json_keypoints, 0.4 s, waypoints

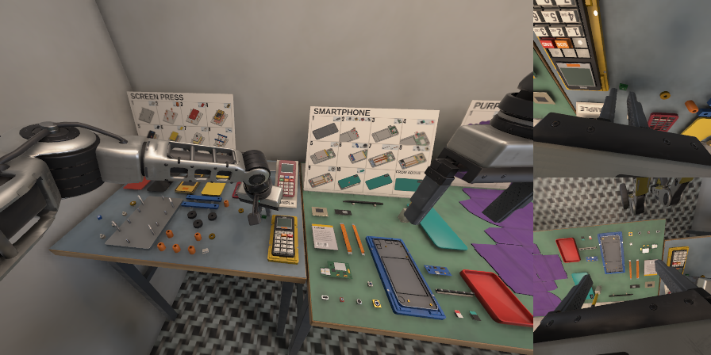R 289 -277 250, 0 0 -100, 0 100 0, 110. L 503 -8 29, 28 -10 -95, 36 93 0, 19. Base. Camera 127 -3 442, 80 -3 -60, -3 -100 0
{"right": {"points": [289.3, -277.4, 369.6, 289.2, -342.3, 249.6, 289.1, -212.3, 249.7]}, "left": {"points": [470.1, 4.7, 143.2, 510.5, 10.6, 28.7, 496.5, -26.1, 28.6]}, "base": [0.0, 0.0, 0.000]}

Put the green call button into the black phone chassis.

{"right": {"points": [289.0, -277.0, 370.0, 289.0, -341.9, 250.0, 288.9, -211.9, 250.1]}, "left": {"points": [462.7, 6.5, 132.4, 507.5, 10.0, 19.4, 493.5, -26.7, 19.5]}}
